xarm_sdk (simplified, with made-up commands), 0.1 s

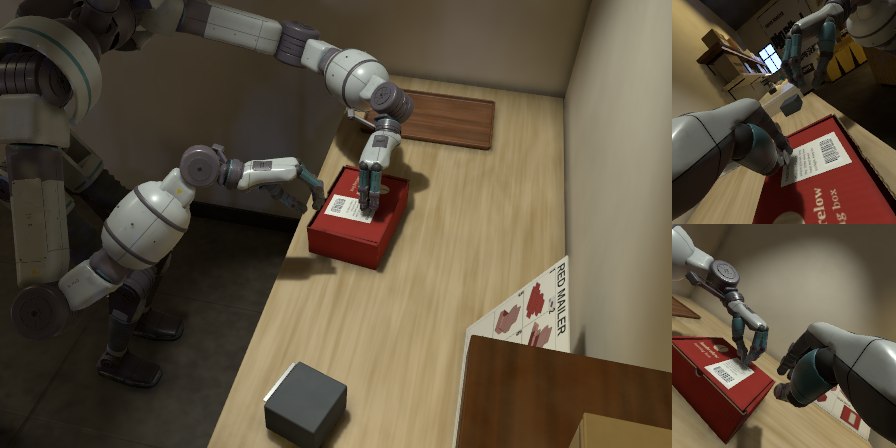R 663 -191 976, 56 14 -82, 80 19 57, 16, tips 21 39 154, 30 76 155, 6 76 154. L 780 -78 908, 2 -42 -91, -4 90 -42, 0, tips 21 -56 151, 30 -66 155, 6 -61 153. Base. Camera 969 -1324 1979, -15 72 -67, 97 23 2
right.set_servo_cartesian([662.6, -191.0, 975.6, 145.1, 0.0, 103.7])
right.set_gripper_position(117)
right.move_thumb(21.3, 39.3, 153.9)
right.move_index(29.6, 76.0, 154.9)
right.move_middle(6.3, 76.0, 153.8)
left.set_servo_cartesian([780.2, -78.2, 907.9, -154.9, 0.1, -177.6])
left.set_gripper_position(0)
left.move_thumb(20.9, -56.5, 150.8)
left.move_index(30.5, -66.3, 155.2)
left.move_middle(6.2, -61.1, 153.0)
base.move(0.0, 0.0, 0.0)

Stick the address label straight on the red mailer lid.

right.set_servo_cartesian([662.7, -190.9, 975.1, 145.1, 0.0, 103.7])
right.set_gripper_position(118)
right.move_thumb(21.0, 38.9, 153.9)
right.move_middle(6.3, 76.2, 153.9)
left.set_servo_cartesian([776.8, -79.5, 898.9, -154.9, 0.0, -177.7])
left.move_thumb(24.0, -73.1, 143.6)
left.move_index(28.9, -47.9, 147.4)
left.move_middle(6.9, -55.9, 150.8)
base.move(0.1, 0.0, 0.0)
